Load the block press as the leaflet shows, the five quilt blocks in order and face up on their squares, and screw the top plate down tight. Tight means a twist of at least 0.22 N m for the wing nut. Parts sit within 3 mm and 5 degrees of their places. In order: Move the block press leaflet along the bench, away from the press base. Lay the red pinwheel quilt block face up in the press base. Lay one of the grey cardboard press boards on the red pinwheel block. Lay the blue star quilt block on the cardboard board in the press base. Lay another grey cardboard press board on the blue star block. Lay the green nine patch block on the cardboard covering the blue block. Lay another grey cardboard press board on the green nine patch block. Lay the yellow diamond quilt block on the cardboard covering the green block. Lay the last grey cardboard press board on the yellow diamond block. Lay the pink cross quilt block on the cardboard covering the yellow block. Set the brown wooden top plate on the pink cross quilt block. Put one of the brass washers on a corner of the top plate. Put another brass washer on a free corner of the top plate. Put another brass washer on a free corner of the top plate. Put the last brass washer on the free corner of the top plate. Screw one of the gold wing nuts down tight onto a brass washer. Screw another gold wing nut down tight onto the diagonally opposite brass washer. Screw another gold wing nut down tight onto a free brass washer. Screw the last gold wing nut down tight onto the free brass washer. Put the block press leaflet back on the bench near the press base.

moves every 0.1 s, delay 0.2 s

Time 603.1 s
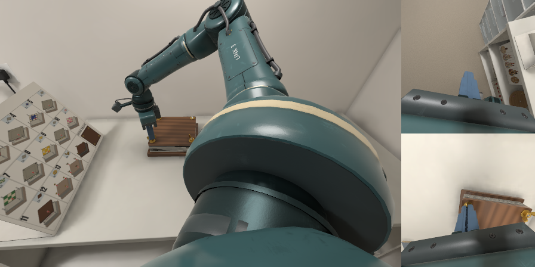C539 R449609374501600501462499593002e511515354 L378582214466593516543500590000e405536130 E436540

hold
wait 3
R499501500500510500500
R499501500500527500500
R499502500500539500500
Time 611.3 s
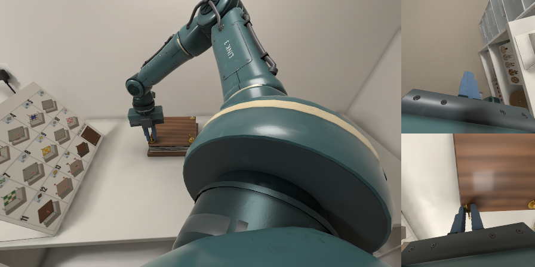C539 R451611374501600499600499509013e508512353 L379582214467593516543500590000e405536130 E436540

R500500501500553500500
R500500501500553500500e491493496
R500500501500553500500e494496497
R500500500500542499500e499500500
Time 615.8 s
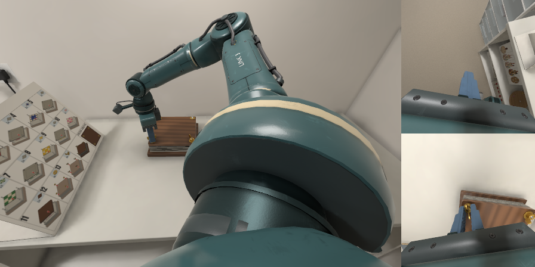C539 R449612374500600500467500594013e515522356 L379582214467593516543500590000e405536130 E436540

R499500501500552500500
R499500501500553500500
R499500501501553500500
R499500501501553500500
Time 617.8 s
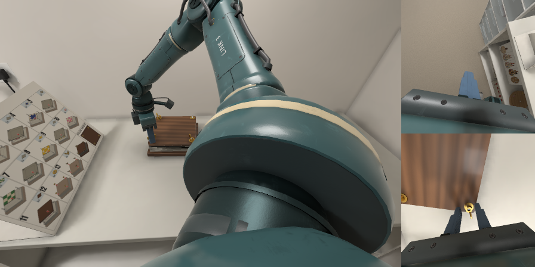C539 R451611373500600499538499408036e503508350 L379581214467593516543500590000e405536130 E436540

R501500500500496500500
R500500499500478500500
R500500499500459500500
R500501500500449500500
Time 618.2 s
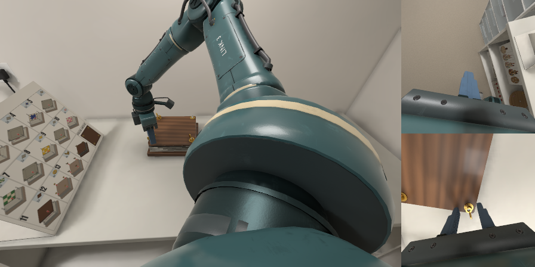C539 R451611373500600499544499410040e503508350 L379581214467593516543500590000e405536130 E436540

R500500500500447500500e509508505
R500500500500448500500
R500500500500448500500
R500500500500447500500
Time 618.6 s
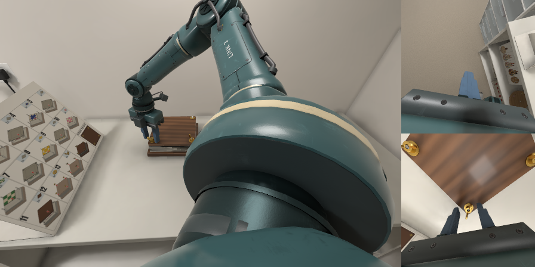C539 R451611373501600499593499464040e507512353 L378582214466593516543500590000e405536130 E436540

R500500500500447500500
R500500500500447500500
R500500500500447500500
R500500500499448500500
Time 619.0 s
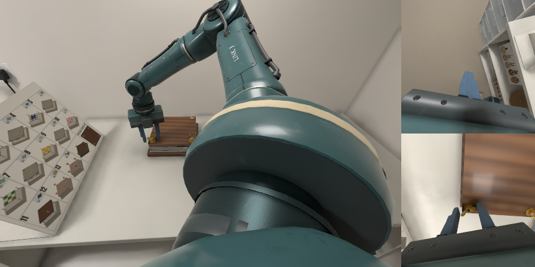C539 R451612374501600500592499540040e511516354 L379582214467593516543500590000e405536130 E436540

R500500500500447500500
R500500500500448500500
R500500500500447500500
R500500500500447500500
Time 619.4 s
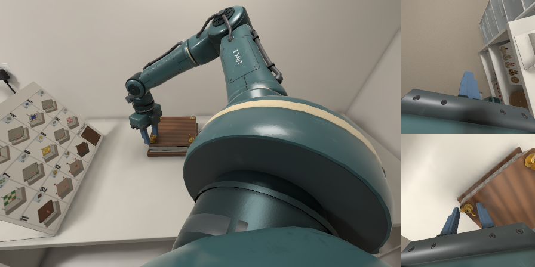C539 R450612374501600501536499593040e513519355 L379582214467593516543500590000e405536130 E436540

R500500500500451500500
R500500500500469500500
hold
hold
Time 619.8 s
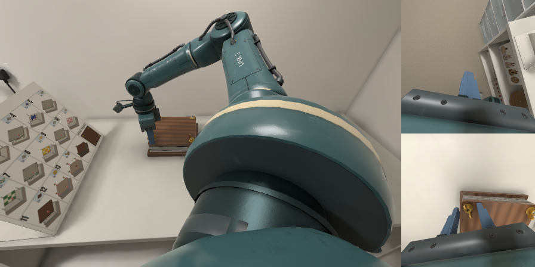C539 R449611374500600500465500594040e515522356 L378582214467593516543500590000e405536130 E436540

R500500500500500500500
hold
hold
R500500500500500500492
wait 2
R500500500500500500492
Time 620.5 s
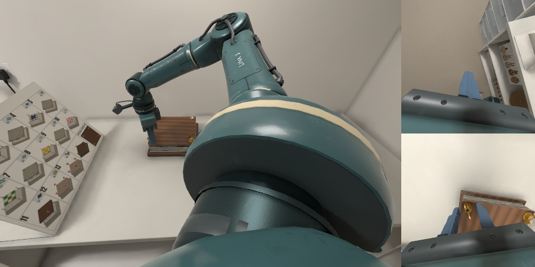C539 R449611374500600501461499592034e515522356 L379582214467593516543500590000e405536130 E436540

hold
R500500500500500500492
hold
R500500500500500500494
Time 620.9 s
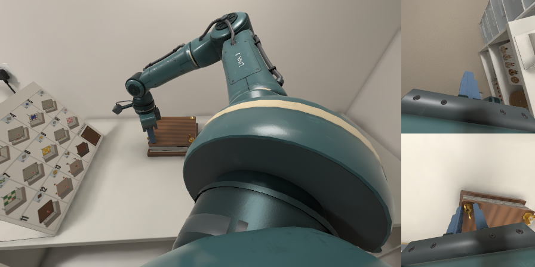C539 R449611374500600501461499592020e515522356 L379582214467593516543500590000e405536130 E436540

hold
hold
R500500501500504500500
R500500501500522500496
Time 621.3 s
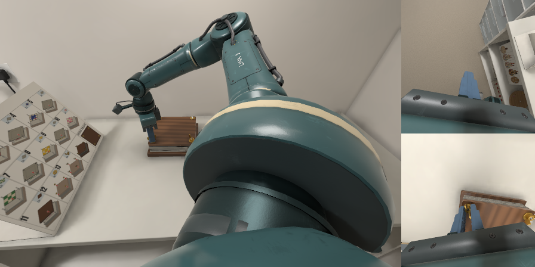C539 R449611374500600500461500592013e515522356 L379582214467593516543500590000e405536130 E436540

R500500501501541500500
R499500501501551500500
R499501501500553500500
R499501501500553500500
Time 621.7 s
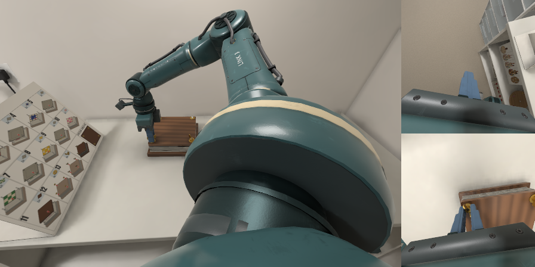C539 R450611374501600501501499600013e514521356 L378582214466593516543500590000e405536130 E436540

R499501501500553500500
R499501501500554500500
R499501501501554500500
R499501501501553500500
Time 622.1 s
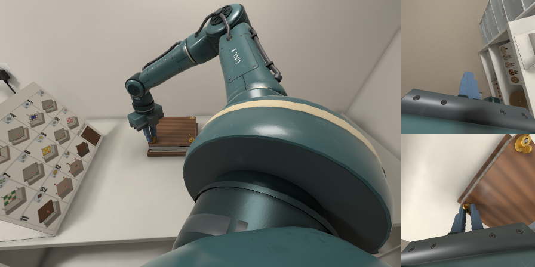C539 R451612374501600500571499570013e512518355 L378582214466593516543500590000e405536130 E436540

R499501501500553501500
R499501501500553501500e492490496
R499501500501553500500
R499501501501553500500
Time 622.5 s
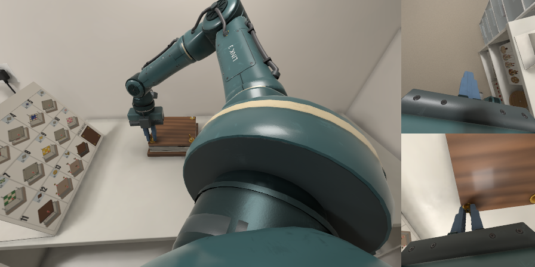C539 R451612374501600499600499499013e510516354 L378582214466593516543500590000e405536130 E436540

R499501501500554500500
R499501500500554500500
R499501500500549500500
R499501500500531501500
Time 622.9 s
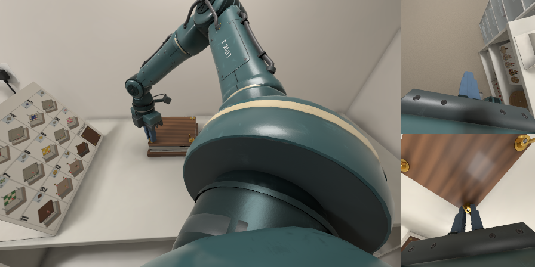C539 R451612373501600499569499428013e506511352 L378582214466593516543500590000e405536130 E436540

R499500500501512501528
hold
hold
R501501500
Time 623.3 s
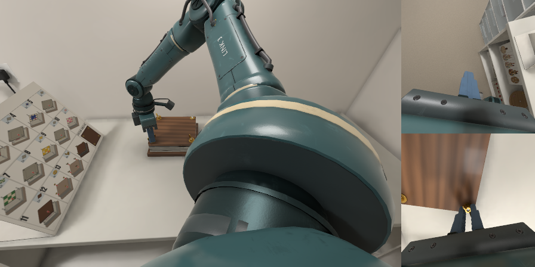C539 R451611372499600500538500407018e504509351 L378582214466593516543500590000e405536130 E436540

hold
hold
R500500500500496500500
R500500499500478499500
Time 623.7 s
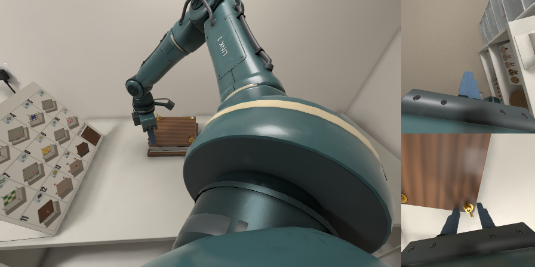C539 R451612372499600500538500407041e504508351 L379582214467593516543500590000e405536130 E436540

R500500499500458499500e506507504
R500501500500449500500
R500500501499448500500
R500500501500448500500
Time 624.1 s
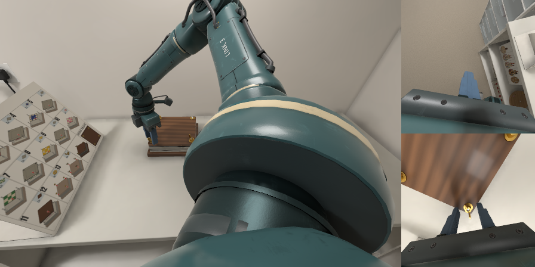C539 R451612373500600500572500431041e505510352 L379582214467593516543500590000e405536130 E436540

R500500500500447500500
R501500500500447500500
R500500500500447500500
R500500500500447500500
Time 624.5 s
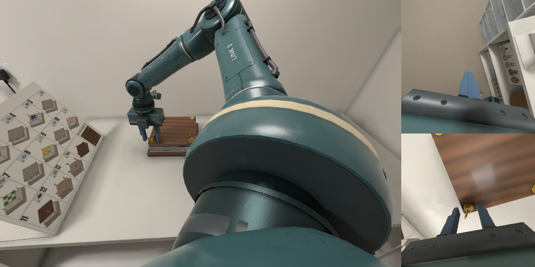C539 R451612374501600499600499502041e510515354 L379582214467593516543500590000e405536130 E436540

R500500500500448500500
R500500500500447500500
R500500500500447500500
R500500500500447500500
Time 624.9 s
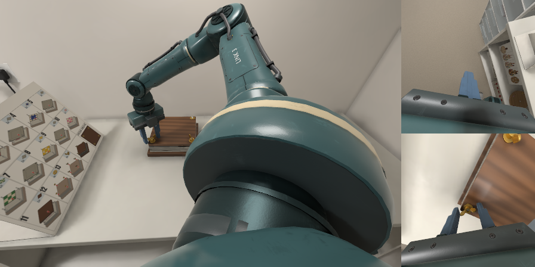C539 R451612374501600500570499572041e513518355 L379582214467593516543500590000e405536130 E436540

R499500500500447500500
R500500500500448500500
R500500500500451500500
R500500500500469500500
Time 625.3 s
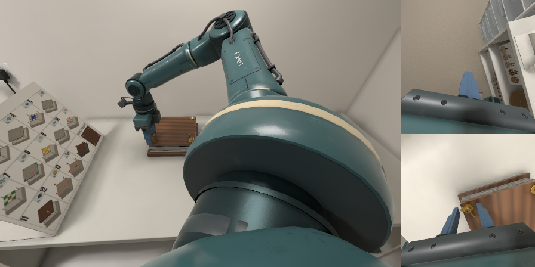C539 R449612374500600501498499600041e514521356 L379582214467593516543500590000e405536130 E436540

R500500500500489500500
R500500500
R500500500500500500500
hold
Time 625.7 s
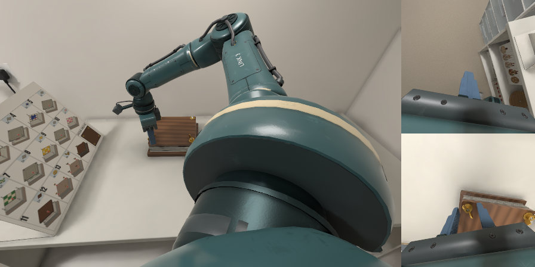C539 R449612374500600500462500592041e515522356 L379582214467593516543500590000e405536130 E436540

R500500500500500500492
hold
R500500500500500500492
R500500500500500500492
R500500500500500500492
R500500500500500500492
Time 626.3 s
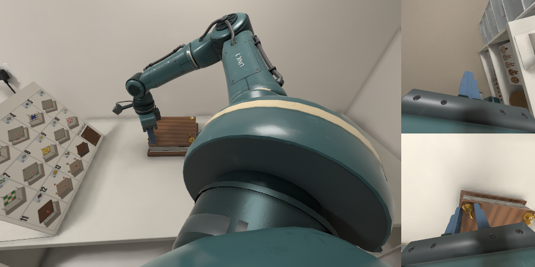C539 R449612374500600500462500592028e515522356 L379582214467593516543500590000e405536130 E436540

R500500500500500500492
R500500500500500500493
R500500501500504500500
R500500501500522500500
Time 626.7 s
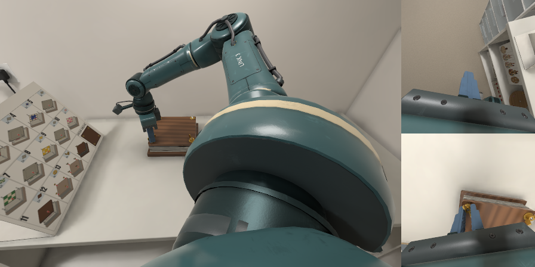C539 R449612374500600500462500592013e515522356 L379582214467593516543500590000e405536130 E436540

R500500501501541500500
R500500501501551500500
R499500500500553500500
R500500500500553500500
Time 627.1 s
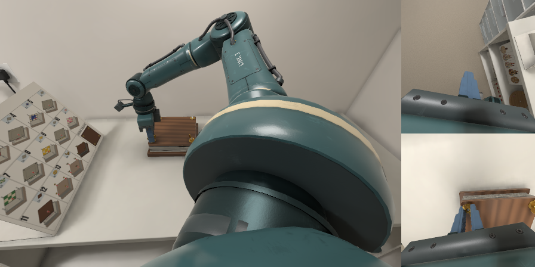C539 R450612374500600501491499600013e514521356 L379582214467593516543500590000e405536130 E436540

R500500500500553500500
R500500500500553500500
R500500501500553500500
R500500501500553500500
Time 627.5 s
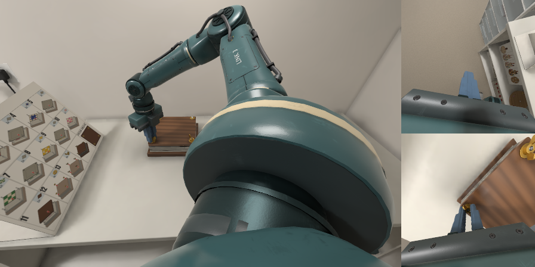C539 R450612374501600500564499577013e513519355 L379582214467593516543500590000e405536130 E436540

R500500501500553500500e492490496
R499500501500553500500
R499500501500553500500
R499500501500553500500
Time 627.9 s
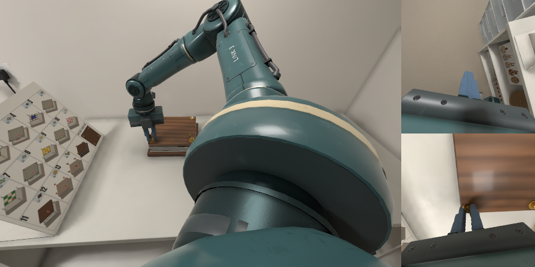C539 R451612374501600499600499509013e510515354 L379582214467593516543500590000e405536130 E436540

R499500501501553500500
R499500500501553500500
R499500500501549500500
R499500501500531500500
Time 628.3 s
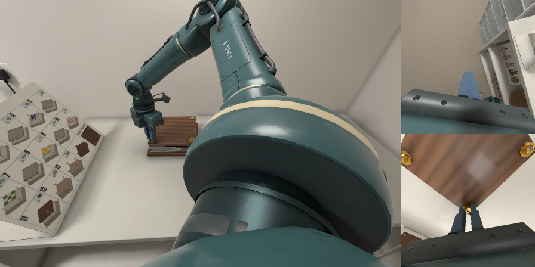C539 R452612373501600499576499435013e506511352 L378582214466593516543500590000e405536130 E436540

R499500501500512501528
hold
hold
hold
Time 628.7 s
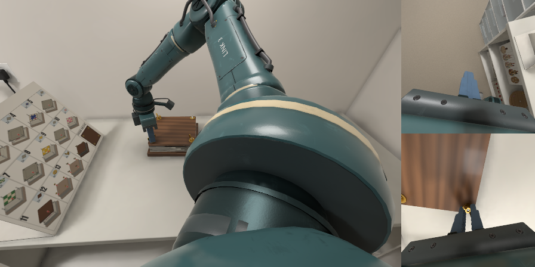C539 R451612372500600499538499407015e504509351 L378582214466593516543500590000e405536130 E436540

hold
hold
R500501499500496500500
R500500499500478500500e501502501
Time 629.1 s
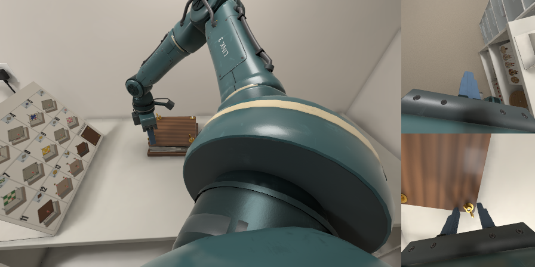C539 R451612373499600499538499407041e504509351 L379582214467593516543500590000e405536130 E436540

R500500500500458499500
R500500500500449500500
R501501500500448500500
R500500500500447500500
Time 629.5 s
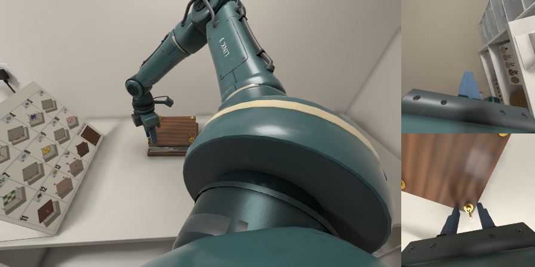C539 R451612373500600499565499424041e505510352 L379582214467593516543500590000e405536130 E436540

R500500500500447500500
R500500500500447500500
R500500500500448500500
R500500500500448500500
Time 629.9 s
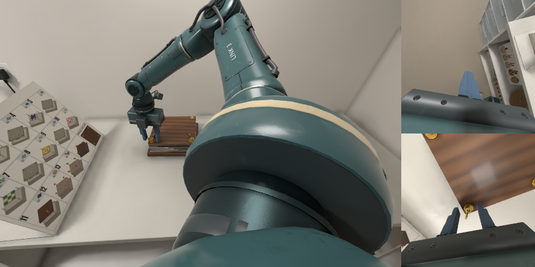C539 R451612374501600499600499492041e510515354 L379581214467593516543500590000e405536130 E436540

R500500500500447500500
R500500500500447500500
R500500500500447500500
R500500501500447500500
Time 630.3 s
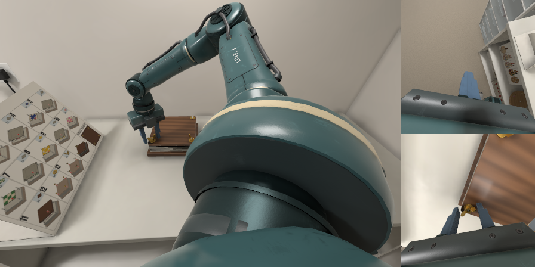C539 R451612374501600500576499565041e513518355 L379581214467593516543500590000e405536130 E436540

R500499500500447500500
R500500500500447500500
R500501500500451500500e499500500
R500500500500470500500
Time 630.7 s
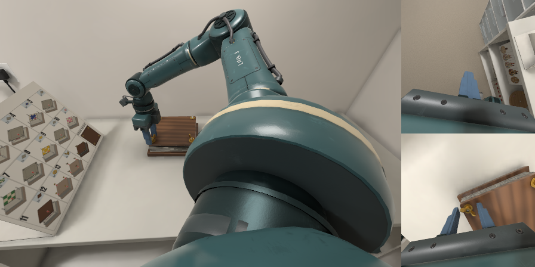C539 R450611374500600501508499600041e514521356 L379581214467593516543500590000e405536130 E436540

R500499500500489500500
R500500500500498500500
hold
hold
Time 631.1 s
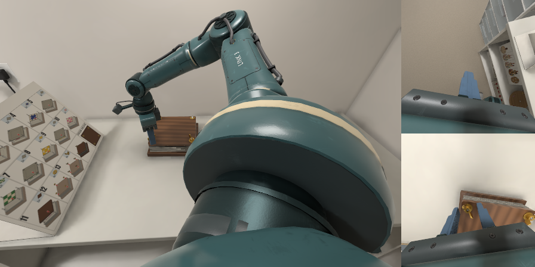C539 R449612374500600501462499592041e514521356 L379582214467593516543500590000e405536130 E436540

hold
R500500500500500500492
hold
R500500500500500500492
R500500500500500500492
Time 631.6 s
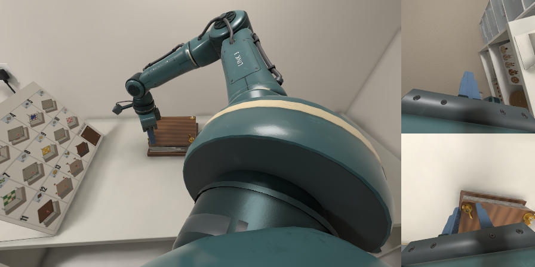C539 R449612374500600501461499592033e514521356 L379582214467593516543500590000e405536130 E436540

R500500500500500500492
R500500500500500500492
R500500500500500500492
R501500500500500500493
